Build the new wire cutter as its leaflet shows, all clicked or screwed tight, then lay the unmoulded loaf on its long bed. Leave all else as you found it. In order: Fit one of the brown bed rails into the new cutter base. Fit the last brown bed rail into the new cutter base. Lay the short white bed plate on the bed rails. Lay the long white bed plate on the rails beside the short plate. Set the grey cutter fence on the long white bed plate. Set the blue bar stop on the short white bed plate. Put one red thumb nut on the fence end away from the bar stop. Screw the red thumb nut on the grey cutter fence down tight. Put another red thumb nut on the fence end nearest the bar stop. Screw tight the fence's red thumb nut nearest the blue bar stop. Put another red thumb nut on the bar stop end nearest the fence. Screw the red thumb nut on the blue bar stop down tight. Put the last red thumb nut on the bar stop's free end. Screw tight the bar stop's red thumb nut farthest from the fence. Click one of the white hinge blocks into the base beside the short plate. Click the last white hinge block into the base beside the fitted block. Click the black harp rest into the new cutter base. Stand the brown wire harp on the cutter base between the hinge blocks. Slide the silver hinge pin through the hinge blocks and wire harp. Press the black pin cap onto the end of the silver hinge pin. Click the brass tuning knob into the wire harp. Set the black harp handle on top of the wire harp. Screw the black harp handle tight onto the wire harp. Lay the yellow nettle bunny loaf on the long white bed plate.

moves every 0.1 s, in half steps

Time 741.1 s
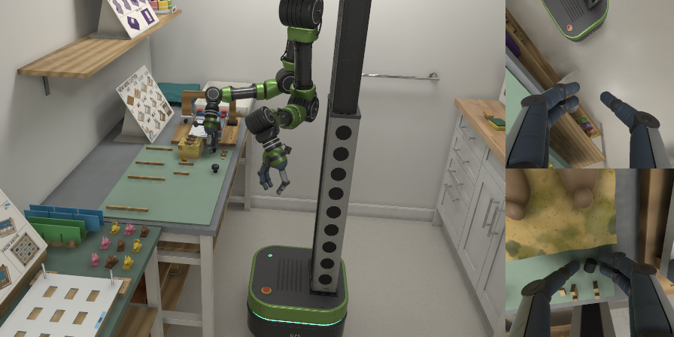C528 R455734741504600502516497599027t500477646i512521647m488522647e539660769 L520701596501600507573504432030t500524645i512477647m488477647e548658678

hold
hold
Rt500504500i500496500m500495500
Ri500495500m500494500
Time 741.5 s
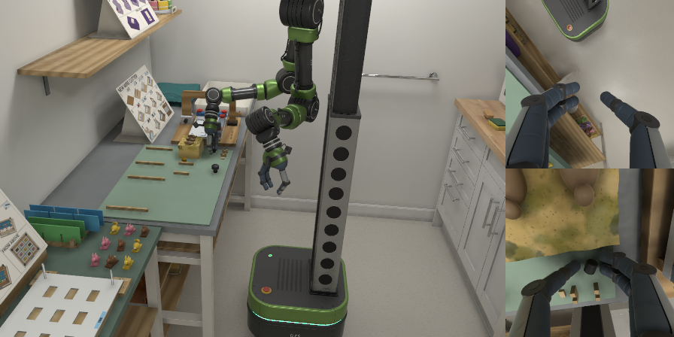C528 R455735741504600501515498599026t500478645i512521647m488521647e539660769 L520701596501600507573504432030t500524645i512477647m488477647e548658678

Rt500504500i500495500m500494500
Rt500505500i500495500m500494500
Ri500495500
Rt500505500
